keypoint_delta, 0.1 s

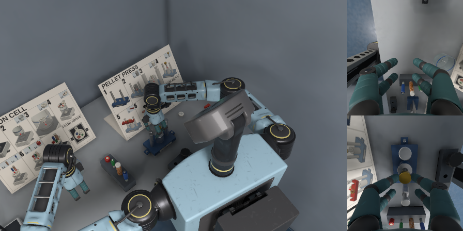R -83 1048 812, 1 100 -1, 69 -1 -72, 21, tips 18 -19 131, 19 19 132, -19 29 131, -19 -29 131. L -340 963 481, 0 100 0, -69 0 72, 30, tips 19 23 131, 19 -23 131, -19 -23 131, -19 23 131. Base. Camera 1165, 0 76 65, 100 0 0

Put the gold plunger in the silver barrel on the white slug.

R500508499511499490491499512t500506499i500491498m500500500r500500500 L500500500497500503503500497t500501500i500500500r500500500 B500500500
